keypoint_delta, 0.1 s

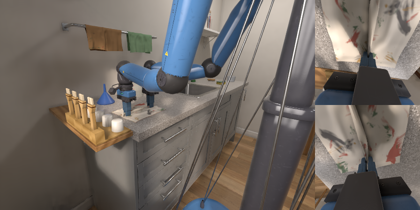R -40 273 848, 0 100 0, -75 0 67, 9. L -153 274 711, 0 100 0, 74 1 -67, 4. Base. Camera 1199, 0 31 95, 100 -1 0

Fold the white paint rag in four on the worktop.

R500504501501499499501499499 L500503500498500502504501496 B500500500
